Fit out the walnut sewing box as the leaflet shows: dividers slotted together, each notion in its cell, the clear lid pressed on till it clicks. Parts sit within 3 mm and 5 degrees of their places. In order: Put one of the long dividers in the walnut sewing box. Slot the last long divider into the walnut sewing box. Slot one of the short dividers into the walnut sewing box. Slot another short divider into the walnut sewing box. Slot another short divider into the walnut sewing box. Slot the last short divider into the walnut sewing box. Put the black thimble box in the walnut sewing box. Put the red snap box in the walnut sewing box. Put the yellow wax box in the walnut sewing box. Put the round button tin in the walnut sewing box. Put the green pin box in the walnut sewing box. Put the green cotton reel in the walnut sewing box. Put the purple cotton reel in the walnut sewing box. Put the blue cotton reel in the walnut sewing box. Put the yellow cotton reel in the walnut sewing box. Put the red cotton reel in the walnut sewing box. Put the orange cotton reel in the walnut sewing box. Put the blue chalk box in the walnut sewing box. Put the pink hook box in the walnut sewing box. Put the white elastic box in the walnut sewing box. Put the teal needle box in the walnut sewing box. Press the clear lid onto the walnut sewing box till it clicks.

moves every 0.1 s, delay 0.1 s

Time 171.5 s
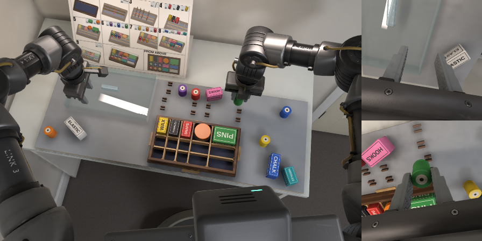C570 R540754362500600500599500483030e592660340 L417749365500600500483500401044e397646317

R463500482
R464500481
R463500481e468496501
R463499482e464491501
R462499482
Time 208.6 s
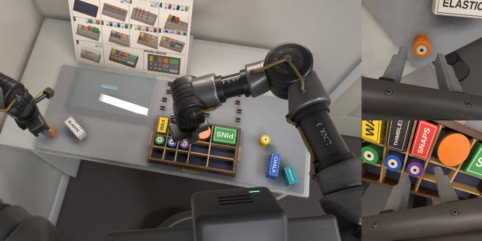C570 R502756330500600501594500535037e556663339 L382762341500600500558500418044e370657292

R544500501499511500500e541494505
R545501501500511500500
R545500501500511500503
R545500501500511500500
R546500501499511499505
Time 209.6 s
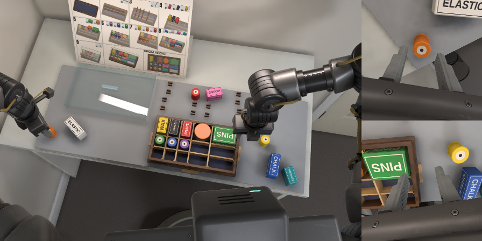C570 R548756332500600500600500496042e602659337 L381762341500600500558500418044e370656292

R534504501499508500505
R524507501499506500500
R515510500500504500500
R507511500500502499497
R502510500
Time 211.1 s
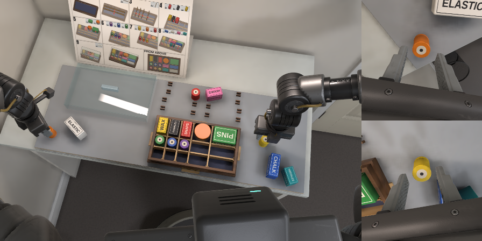C570 R564765332500600500598500482044e616665332 L382762341500600500558500418044e370656292

R500510499
R500508500
R500506500
R500504500
hold
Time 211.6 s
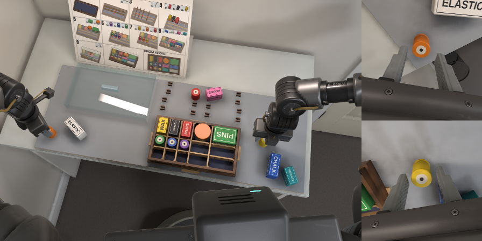C570 R564769332500600499598500482044e616668331 L382762341500600500558500418044e370656292

hold
hold
R500499500501500500496
hold
R500500500500500500496
R500500500500500500496
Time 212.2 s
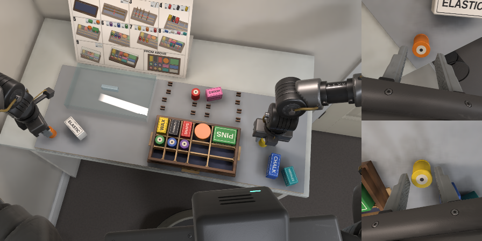C570 R564770332500600500598500482038e616668331 L382762341500600500558500418044e370656292

R500500499500500500496
R500500499500500500496
R500500500500500500496
R500500500500500500496
R500500500500500500496
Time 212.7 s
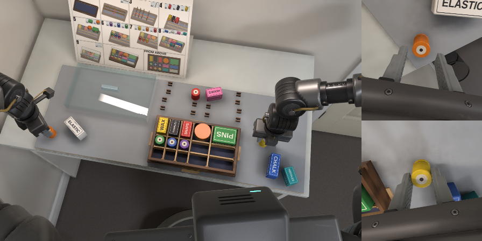C570 R564770332500600500598500482030e616668331 L382762341500600500558500418044e370656292

hold
R500500500500500500496
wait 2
R500497500
R500494500e500493502
R500490500
R500486499
R500480500
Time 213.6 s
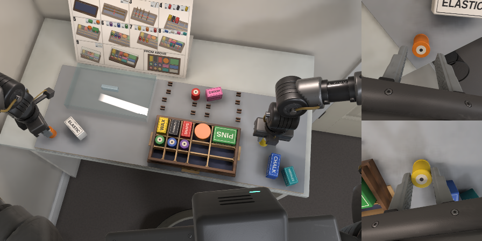C570 R564767332500600500598500482030e616666332 L382762341500600500558500418044e370657292

R500478499 L500500500
R498478499
R496480499
R489484498
R481488496
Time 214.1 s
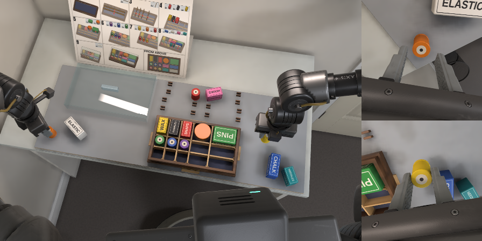C570 R563756331500600500598500482030e616659332 L382762341500600500558500418044e370657292

R472493494
R466497492e465498513 L500500500
R462499492
R461500491
R460499492
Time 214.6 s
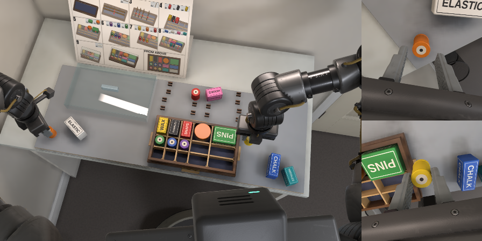C570 R546753328501600500598500482030e601657338 L382762341500600500558500418044e370657292

R460500491
R460500492
R460500492500499501500
R460499493e461500501
R460499492
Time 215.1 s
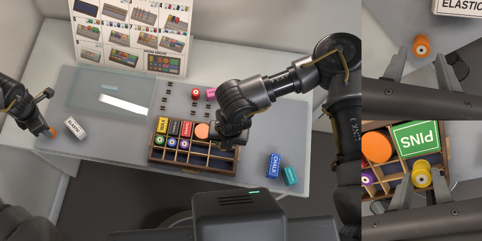C570 R526753324500600500599500483030e580659341 L382762341500600500558500418044e370657292

R460500492e457496497
R460501492e455491495
R460500493
R463500492
R467501492
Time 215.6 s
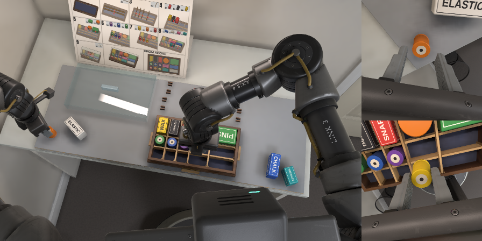C570 R505754320500600500599500483030e557657339 L382762341500600500558500418044e370657292

R474504494
R483508496
R491510498e489505496
R496511499 L500500500
R499510500
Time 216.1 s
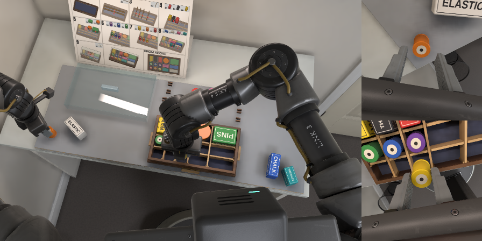C570 R495757318500600500599500483030e546660336 L382762341500600500558500418044e370657292

R500508500
R500504500
hold
hold
R501500500
hold
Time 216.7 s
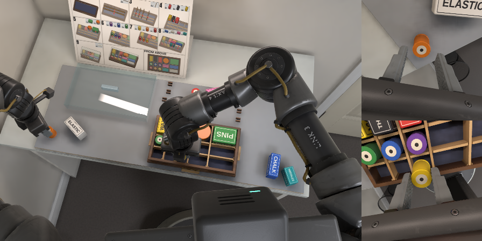C570 R494760318500600500599500483030e545662335 L381762341500600500558500418044e370657292

hold
hold
R501501500
R501503500
R501505500
R500506500
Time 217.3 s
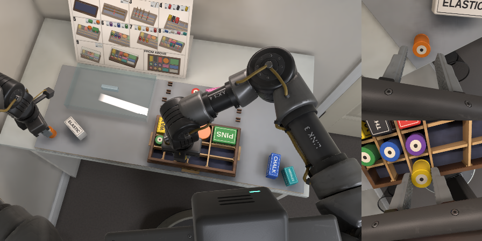C570 R495761318500600500599500483030e545663335 L381762341500600500558500418044e370657292

R500507500
R500508500
R500509500
R500509500
R501509500
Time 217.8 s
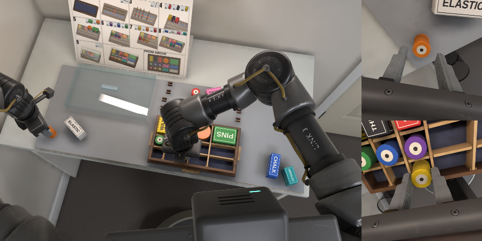C570 R495765318500600500599500483030e545666335 L381762341500600500558500418044e370657292

R501507499
R500505500
R499503500
R500503500
hold
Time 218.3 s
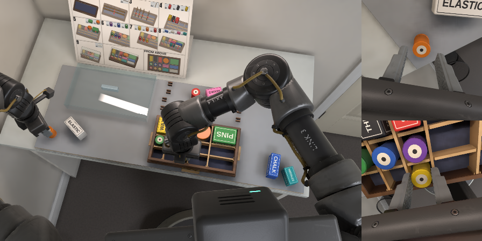C570 R495768318500600500599500483030e545668334 L381762341500600500558500418044e370657292

hold
R500500500500500500514
R500500500500500500510
hold
hold
hold
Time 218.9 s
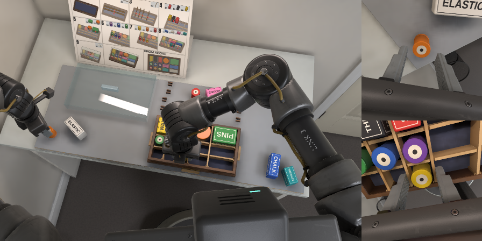C570 R495768318500600500599500483040e545668334 L381762341500600500558500418044e370657292

hold
R500498500
R500496500
R501491500
R501487500
R501482500
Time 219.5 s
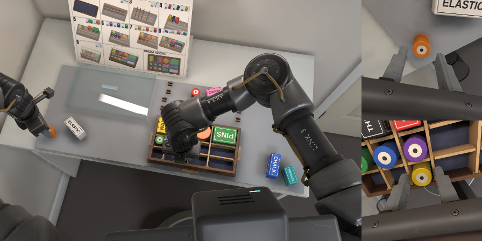C570 R495767318500600500599500483040e545667335 L381762341500600500558500418044e370657292

R501481501500501500500
R501483506500503500500
R502487513499505500500
R505491522499508500500
R506494529500511500500
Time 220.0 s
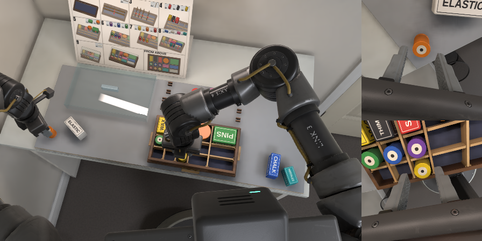C570 R495758320500600500598500479040e547661336 L381762341500600500558500418044e370657292

R508498535500514500500
R509500538500515500500
R509500539500515500500e509497503
R508499539500515500504
R508499539501515500500
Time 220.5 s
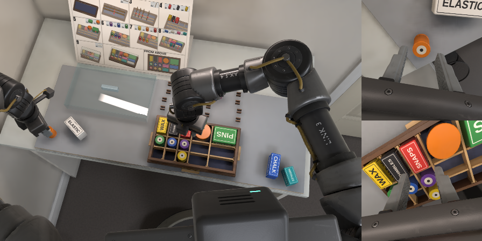C570 R499757338500600500590500457040e553660338 L382762341500600500558500418044e370657292

R509500539501515500500
R509500539500515500497
R509500540500516500500
R508500539500516500500
R508500538501515500500
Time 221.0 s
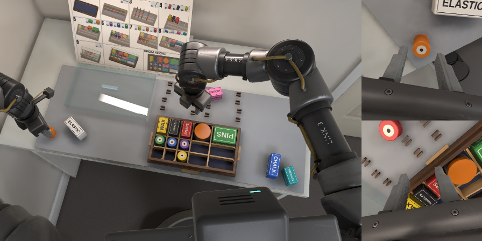C570 R503757359500600499575500434041e554661338 L382762341500600500558500418044e370657292

R507502534501513500500
R505504528501510500500
R503508519500507500500
R502510511500505500500
R501511505
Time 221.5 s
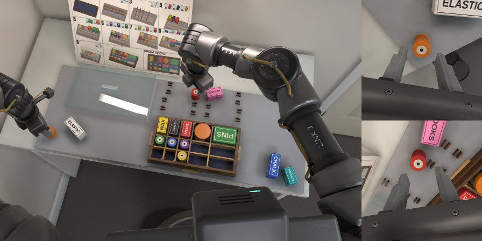C570 R507758375500600499559500419041e548665336 L381762341500600500558500418044e370657292

R502510502
R501508500
R500504500
R499502500
hold
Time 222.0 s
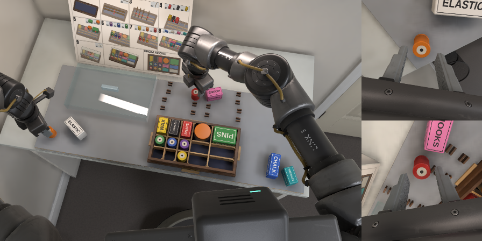C570 R507763376500600500557500418041e545668335 L382762341500600500558500418044e370657292

hold
hold
R501502500
R501505500
R500508499
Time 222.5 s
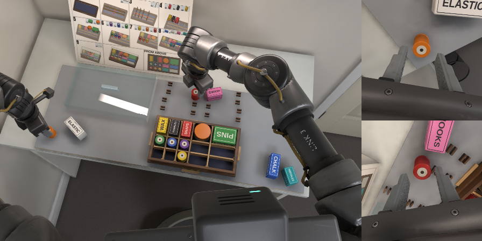C570 R507764376500600500557500418041e545669334 L381762341500600500558500418044e370657292

R500509499
R500510499
R500510500
R500509500
R501506500
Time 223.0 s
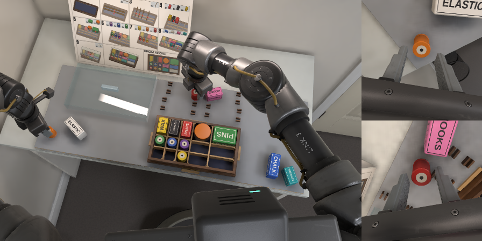C570 R507769376500600500557500418041e543673333 L381762341500600500558500418044e370657292

R501503500
R500501500
hold
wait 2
R500500500500500500496
hold
